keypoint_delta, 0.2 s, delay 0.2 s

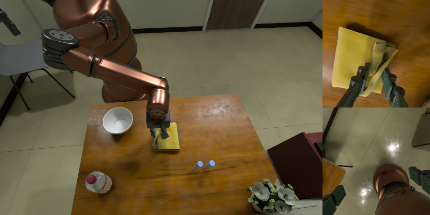R -614 348 608, 0 100 0, -77 0 63, 138. L -5 692 295, 0 100 0, -100 0 -4, 30. Camera 739, 1 84 54, 100 -1 0

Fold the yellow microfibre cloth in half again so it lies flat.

R500500500 L500495501496499500505499500
